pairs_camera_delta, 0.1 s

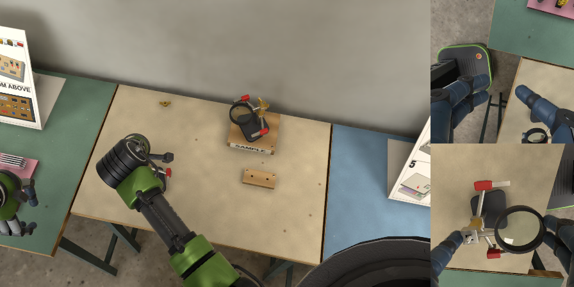R -180 78 934, -2 45 89, 2 89 -45, 98, tips 0 -57 146, 12 57 147, -12 57 147. L -394 147 788, -1 45 89, 7 -89 45, 32, tips 0 25 146, 12 -24 147, -12 -24 147. Base. Camera 995, 2 -44 -90

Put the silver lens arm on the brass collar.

R: position x=+0 y=+1 z=+1 rotation rx=-0.2 ry=+0.0 rz=+0.0 grip=+2 thumb thumb_x=+0 thumb_y=-2 thumb_z=+0 index index_x=+0 index_y=+1 index_z=+0 middle middle_x=+0 middle_y=+1 middle_z=+0 | L: position x=+0 y=+0 z=+0 rotation rx=+0.0 ry=-0.1 rz=+0.0 grip=+1 thumb thumb_x=+0 thumb_y=+0 thumb_z=+0 index index_x=+0 index_y=+0 index_z=+0 middle middle_x=+0 middle_y=+0 middle_z=+0 | base forward=+0 left=+0 turn_left=+0.0
